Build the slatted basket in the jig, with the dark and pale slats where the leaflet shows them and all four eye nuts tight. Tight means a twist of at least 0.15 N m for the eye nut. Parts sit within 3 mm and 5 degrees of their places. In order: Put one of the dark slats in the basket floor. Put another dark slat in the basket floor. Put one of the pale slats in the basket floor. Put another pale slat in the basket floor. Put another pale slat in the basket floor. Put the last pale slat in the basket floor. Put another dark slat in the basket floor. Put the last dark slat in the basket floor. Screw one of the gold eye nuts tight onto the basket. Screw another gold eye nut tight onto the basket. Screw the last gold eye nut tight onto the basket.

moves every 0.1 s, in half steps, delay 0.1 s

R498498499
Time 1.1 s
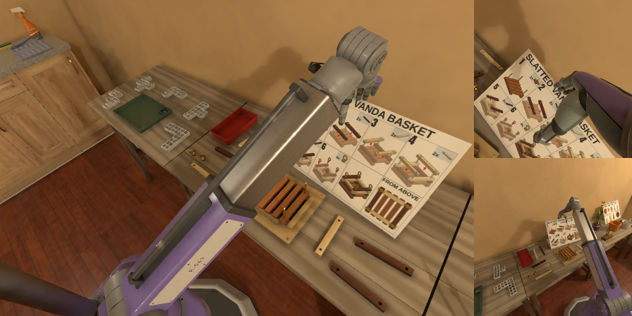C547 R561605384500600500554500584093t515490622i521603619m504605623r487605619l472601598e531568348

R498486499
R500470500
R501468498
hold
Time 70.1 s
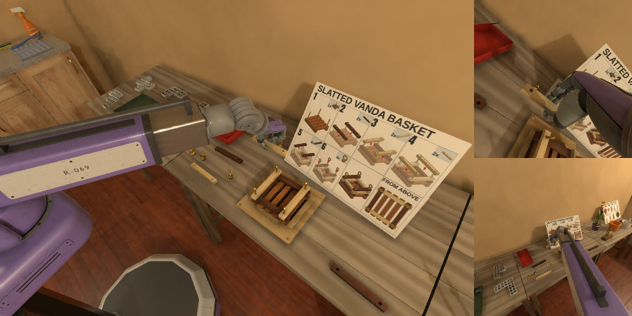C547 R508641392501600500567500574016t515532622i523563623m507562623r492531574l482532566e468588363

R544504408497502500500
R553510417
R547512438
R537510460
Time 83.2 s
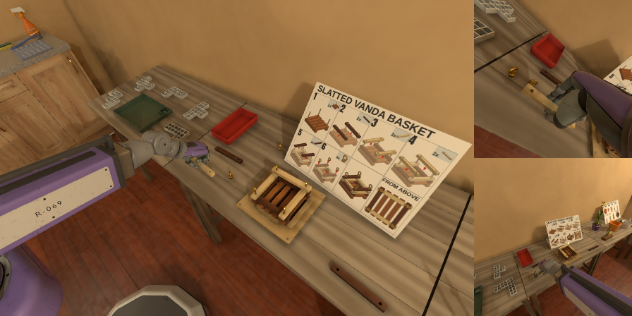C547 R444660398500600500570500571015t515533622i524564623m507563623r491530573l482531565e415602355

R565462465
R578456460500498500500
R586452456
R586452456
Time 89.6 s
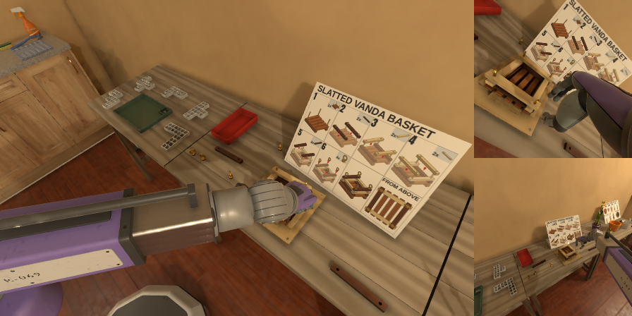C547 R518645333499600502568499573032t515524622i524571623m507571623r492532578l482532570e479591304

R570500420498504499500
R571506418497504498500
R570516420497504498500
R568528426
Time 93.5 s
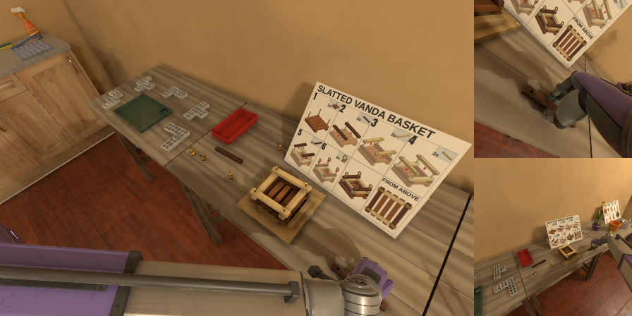C547 R551672295500600500573500568015t515532622i523562623m506562623r492531576l482531568e510615274

Rt500504499r500499496l501500497
Rm500498499r500499496
Rt500503499i500499500l500501499
R500498500
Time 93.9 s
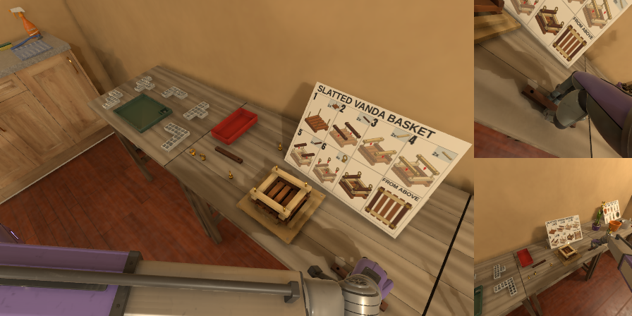C547 R551672295500600500573500568015t515532622i524562623m506562623r492530572l483531564e509615274

R500490500
R498478499l501500501
R496462499
R496450499r499500500l501500502
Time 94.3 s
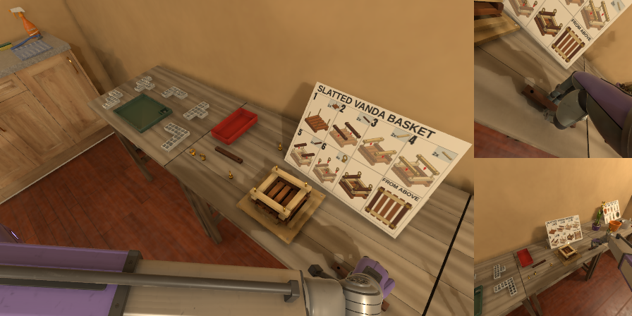C547 R551669295500600500573500568015t515532622i524562623m506562623r492530572l483531564e509613274

R498452499
R500466500
R500480500
hold
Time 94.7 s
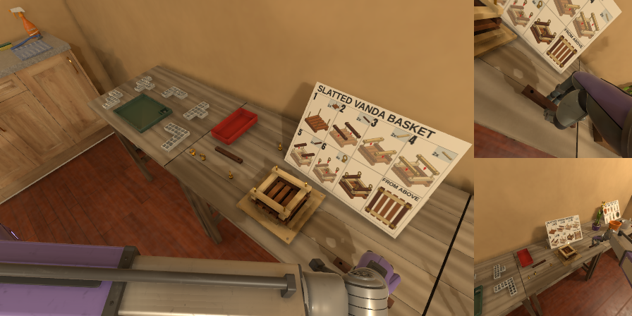C547 R551661295500600500573500568015t515532622i524562623m506562623r491530573l482531565e509606274

hold
hold
R493492513500510500500
R486484527500522500500
R476472544500534500500
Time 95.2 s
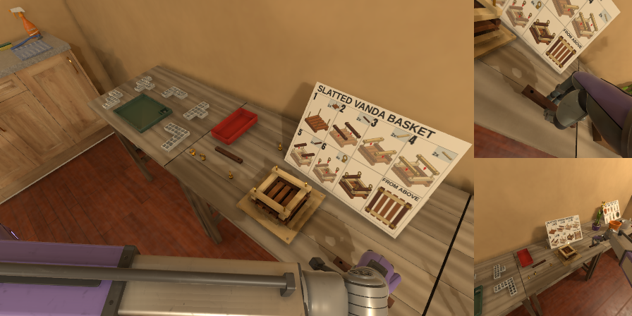C547 R550660297500600500577500564015t515532622i524562623m506562623r491530573l482531565e506604277

R468464558500544500500
R462456574500554500500
R458452586498562499500
R458456588498566499500
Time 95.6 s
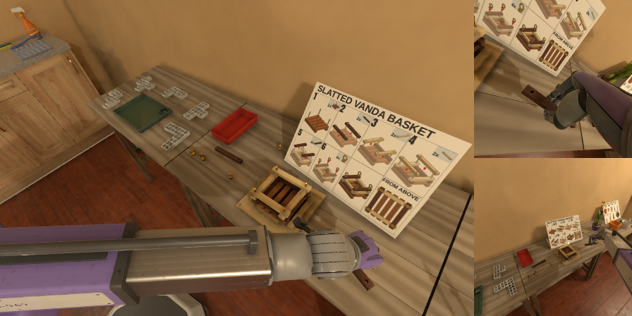C547 R543652310499600500594500534015t515532622i524562623m506562623r491530573l482531565e493596297

R459460591500568500500
R458468588500568500500
R455476586498568499500
R455484586500568497500
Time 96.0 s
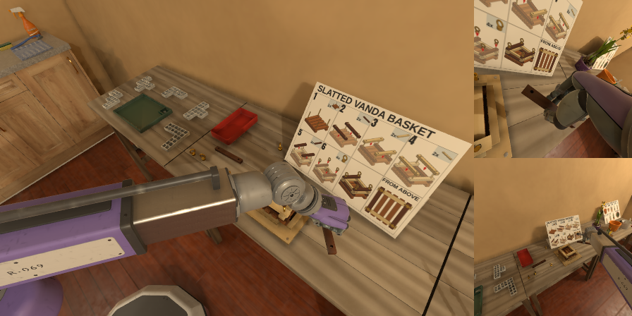C547 R534645328500600500599500485015t515532622i524562623m506562623r491530573l482531565e482590324

R456488584498566499500
R463492575500558500500
R470496562499548502500t501503500m500499500
R479498546499536502500
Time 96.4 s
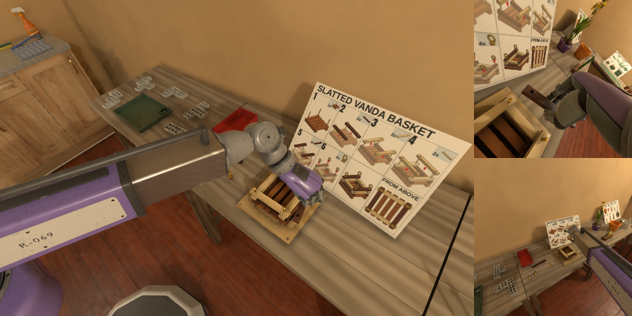C547 R527643343502600500585499447015t515532622i524562623m506562623r491530573l482531565e479589343

R486500529499522502500
R491504516500512503500
R497504508
hold
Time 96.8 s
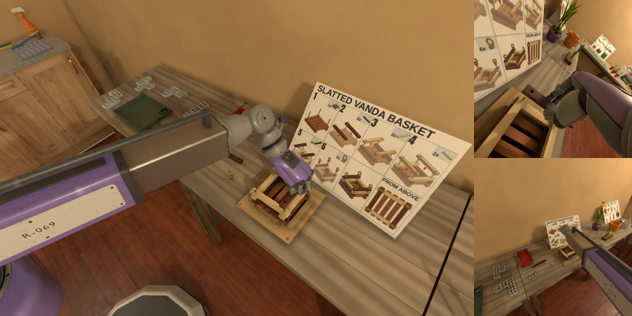C547 R523643351501600500573499432016t515532622i524562623m506562623r491530573l482531565e479590354

hold
hold
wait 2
R500500497
R501500496
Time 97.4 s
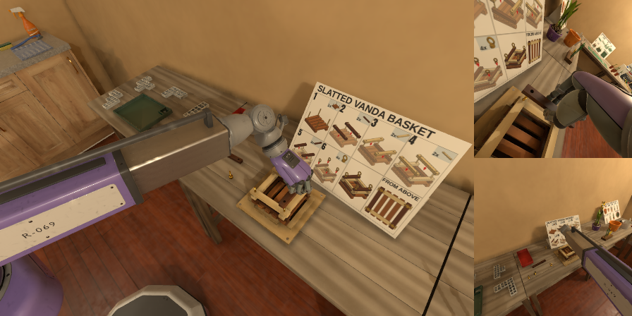C547 R523643351501600500573499432016t515532622i524562623m506562623r491530573l482531565e479590354

hold
hold
hold
R497508500499500502500
R497518500
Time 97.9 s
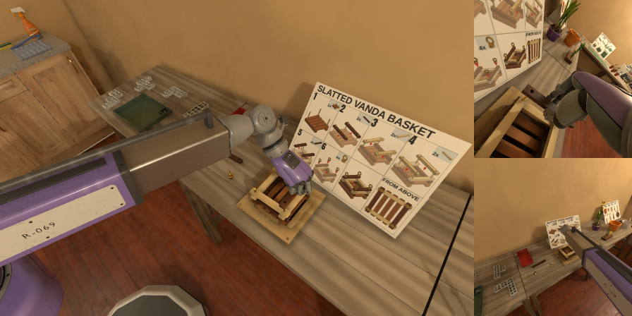C547 R524644351501600500573499432016t515532622i524562623m506562623r491530573l482531565e480591354

R497518500500500503500
R498512499
R498510499
R500510500
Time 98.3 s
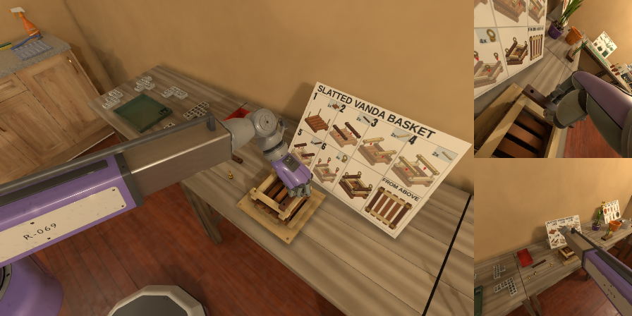C547 R523647351499600499573500432016t515532622i524562623m506562623r491530573l482531565e480593354

R500506500
hold
hold
R500508497t500502499r500500499l500500501
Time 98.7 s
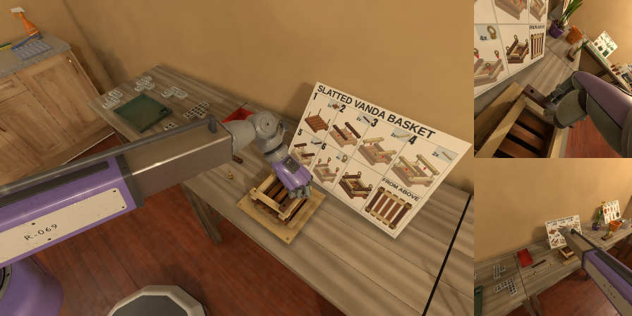C547 R523649351499600499573500432016t515532622i524562623m506562623r491530573l482531565e480594354

R500518497499498502500t500501500i500499500m500499500r500500499
R500518497t500499500i500501500m500501500r499500500l501500500
R498512499r499500500l501500500
R498506499t500499500i500502500m500502500r501500500
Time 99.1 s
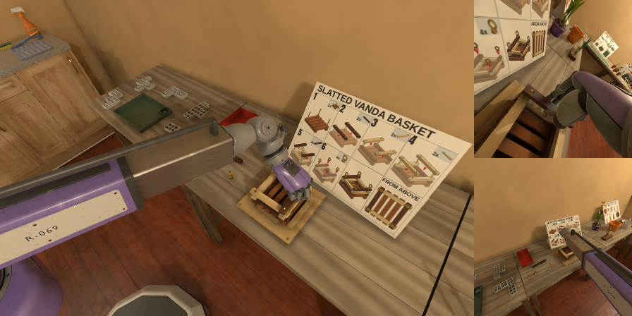C547 R523652351498600499574501432017t515531622i524562623m506563623r491530573l482531565e480597354

Rt500499500r501500500
Rt500497500i500504500m500504500
Rt500494499i500507500m500506499r500501502l500501502
Ri500508500m500506499r499501503
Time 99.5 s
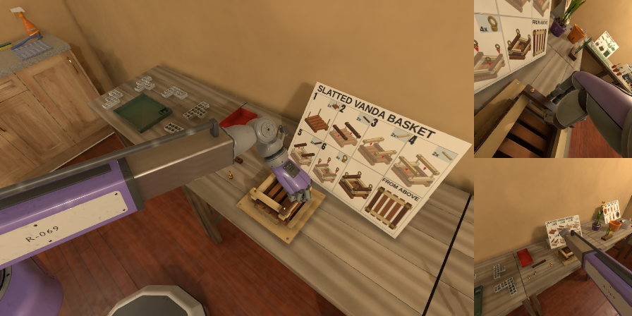C547 R523653351498600499574501432020t515530622i524565623m506565623r492530573l482531565e480598354

Rt500496500i500506500l500501502
Rr500500502l500501502
Ri500500499r500500502l500501502
Rt500498500i500501499m500502500l500501502
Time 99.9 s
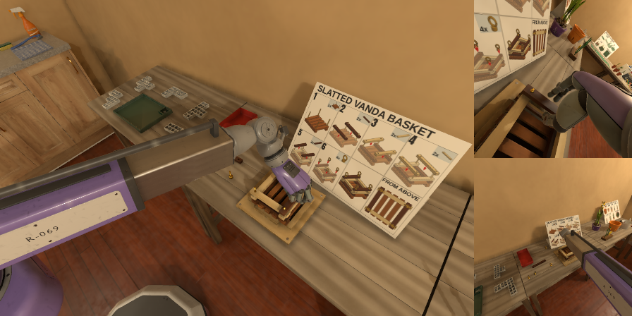C547 R523653351498600499574501432033t515524622i524573624m506571623r491531577l482532567e480598354

Ri500500499l500500503
hold
Rt500501500
Rt501507499i500497500m500498500r500500499l501500500
R500496500t500502500i500499500m500499500l500500501
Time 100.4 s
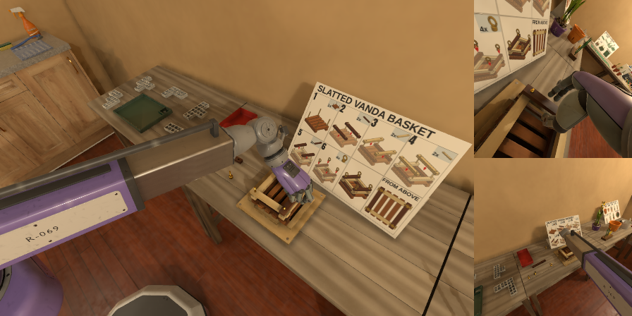C547 R523653351498600499574501432035t515523622i524573623m506573623r491531578l482532570e480598354

R500494500t500505499i500499500m500498500l500501500
R500490500t500498500l500501501
R498482499t500498500
R496476502500498500500
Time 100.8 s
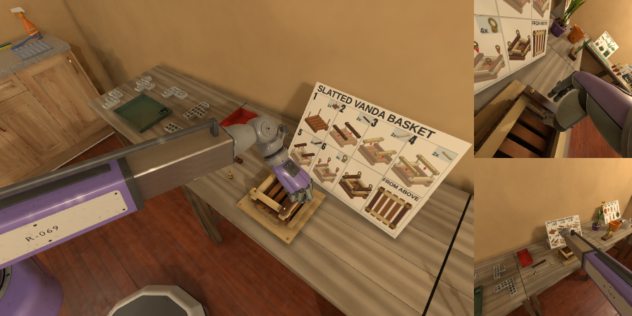C547 R523651351498600499574501432030t515526621i524571623m506571623r491531578l482532570e480596354

R487474515500490500500
R474478533500478500500
R455484552501464498500
R444490568501454498500m500501500
